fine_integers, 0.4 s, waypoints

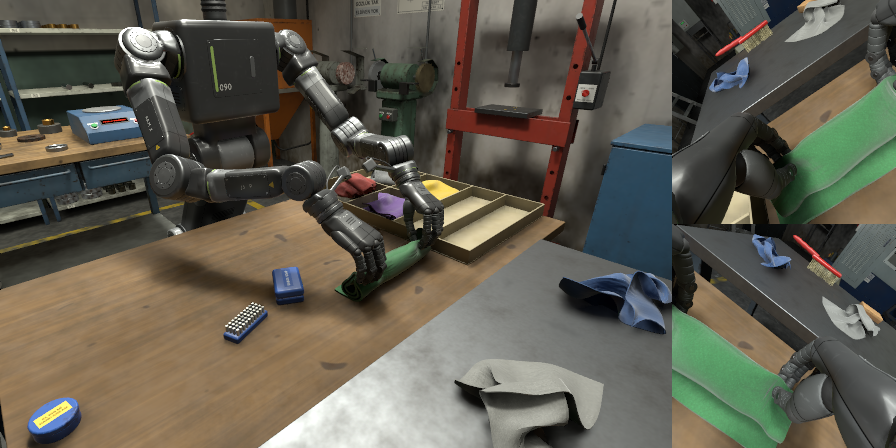R 620 -94 856, 8 15 -99, 99 13 10, 3, tips 17 42 122, 20 61 126, 4 60 126, -13 55 122, -27 55 110. L 615 88 853, 8 -15 -99, -99 12 -10, 6, tips 18 -41 123, 20 -63 126, 4 -60 126, -12 -56 122, -27 -56 109. Base. Camera 1051 -616 1272, -64 64 -42, 71 70 -2
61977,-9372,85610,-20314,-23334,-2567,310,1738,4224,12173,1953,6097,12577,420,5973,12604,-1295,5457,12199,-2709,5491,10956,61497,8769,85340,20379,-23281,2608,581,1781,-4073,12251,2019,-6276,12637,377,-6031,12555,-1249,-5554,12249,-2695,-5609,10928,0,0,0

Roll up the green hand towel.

59679,-9519,85950,-20862,-24156,-5128,0,1922,6491,11039,1965,4242,11847,473,4958,12148,-1271,5286,12130,-2702,5488,10956,59289,8867,85767,20965,-24090,5083,0,1838,-6429,11140,2019,-4176,11837,443,-5068,12126,-1274,-5430,12119,-2795,-5509,10928,-2,-3,0
